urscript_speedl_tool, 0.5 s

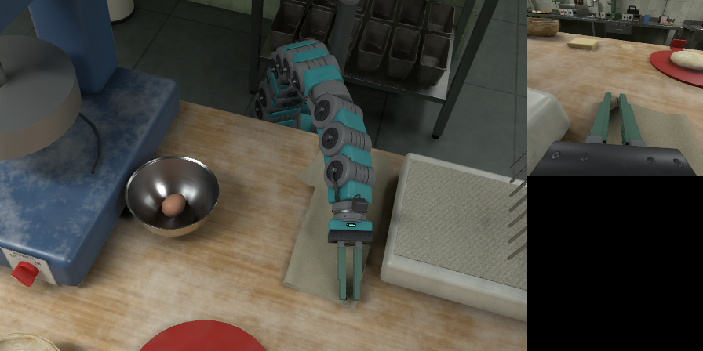R 213 980 518, -2 38 -93, -100 3 4, 15. Camera 1878, 4 77 63, 100 -5 0

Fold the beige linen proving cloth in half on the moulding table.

speedl(in_tool([0.068, -0.012, -0.047, 0.12, -0.02, 0.29]), a=5)
rq_move(209)
